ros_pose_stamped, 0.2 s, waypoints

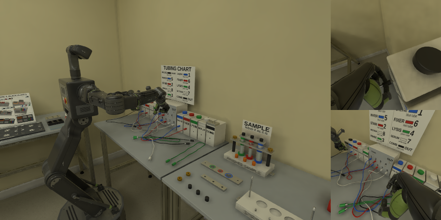R 423 -376 1068, -11 43 -90, 97 26 0, 17, tips 17 24 106, 17 69 108, 6 43 74, -10 40 66, -21 39 60. L 640 281 896, 39 -31 -87, 2 -94 34, 1, tips 17 -34 106, 18 -57 109, 6 -45 63, -10 -43 56, -22 -42 51. Base. Camera -274 -1339 1445, 60 75 -28, 78 -62 -1
right_pose: {position: {x: 0.4234, y: -0.3764, z: 1.0680}, orientation: {x: -0.592, y: -0.773, z: -0.140, w: 0.179}}
right_gripper: {position: 0.0171}
right_thumb: {thumb_x: 0.0169, thumb_y: 0.0243, thumb_z: 0.1065}
right_index: {index_x: 0.0169, index_y: 0.0694, index_z: 0.1077}
right_middle: {middle_x: 0.0064, middle_y: 0.0434, middle_z: 0.0742}
right_ring: {ring_x: -0.0098, ring_y: 0.0400, ring_z: 0.0658}
right_little: {little_x: -0.0214, little_y: 0.0387, little_z: 0.0599}
left_pose: {position: {x: 0.6404, y: 0.2812, z: 0.8957}, orientation: {x: 0.965, y: 0.046, z: 0.196, w: 0.169}}
left_gripper: {position: 0.0015}
left_thumb: {thumb_x: 0.0174, thumb_y: -0.0343, thumb_z: 0.1063}
left_index: {index_x: 0.0184, index_y: -0.0565, index_z: 0.1086}
left_middle: {middle_x: 0.0062, middle_y: -0.0451, middle_z: 0.0627}
left_ring: {ring_x: -0.0100, ring_y: -0.0429, ring_z: 0.0561}
left_little: {little_x: -0.0218, little_y: -0.0420, little_z: 0.0509}
base: {forward: 0.0000, left: 0.0000, turn_left: 0.000}

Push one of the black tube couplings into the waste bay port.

right_pose: {position: {x: 0.4238, y: -0.3764, z: 1.0678}, orientation: {x: -0.592, y: -0.773, z: -0.140, w: 0.179}}
right_thumb: {thumb_x: 0.0166, thumb_y: 0.0237, thumb_z: 0.1065}
right_index: {index_x: 0.0167, index_y: 0.0693, index_z: 0.1077}
right_middle: {middle_x: 0.0064, middle_y: 0.0433, middle_z: 0.0737}
right_ring: {ring_x: -0.0099, ring_y: 0.0403, ring_z: 0.0655}
right_little: {little_x: -0.0216, little_y: 0.0387, little_z: 0.0596}
left_pose: {position: {x: 0.6448, y: 0.2808, z: 0.8969}, orientation: {x: 0.965, y: 0.045, z: 0.197, w: 0.169}}
left_gripper: {position: 0.0000}
left_thumb: {thumb_x: 0.0194, thumb_y: -0.0503, thumb_z: 0.0983}
left_index: {index_x: 0.0224, index_y: -0.0395, index_z: 0.0966}
left_middle: {middle_x: 0.0063, middle_y: -0.0449, middle_z: 0.0631}
left_ring: {ring_x: -0.0101, ring_y: -0.0431, ring_z: 0.0560}
left_little: {little_x: -0.0211, little_y: -0.0411, little_z: 0.0514}
